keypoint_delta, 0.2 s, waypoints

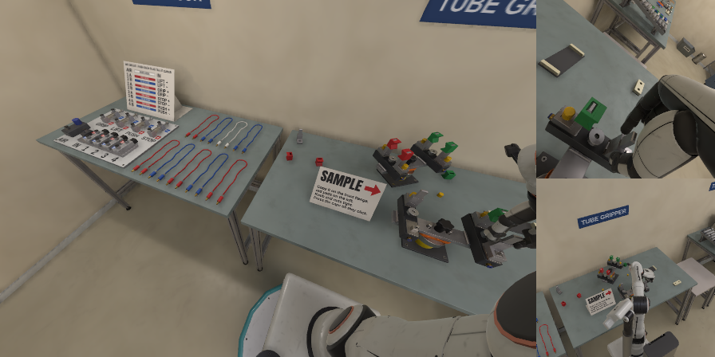R 641 469 189, 0 100 -2, 93 -1 -36, 18, tips 21 40 176, 21 94 178, 9 64 90, -14 61 79, -31 59 73. Base. Camera 643, 0 76 65, 100 0 0

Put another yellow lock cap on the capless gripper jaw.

R501480500493501504509501498t500494500i500505500m500499505r500498506l500498504
